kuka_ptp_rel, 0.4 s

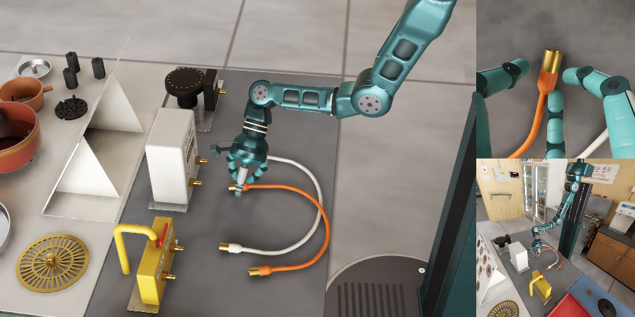R joints 14 12 72 44 -81 74, 483 -17 826, 19 1 -98, -14 -99 -4, 34, tips 0 -40 153, 16 9 153, -16 9 153. Torso joints 807. Base. Camera 363 1191 2070, 8 -72 -69, -100 -8 -3

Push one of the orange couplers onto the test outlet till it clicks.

PTP_REL {A1 -0.55, A2 -1.08, A3 5.60, A4 -0.22, A5 -2.04, A6 3.41}
GRIP(34.2)
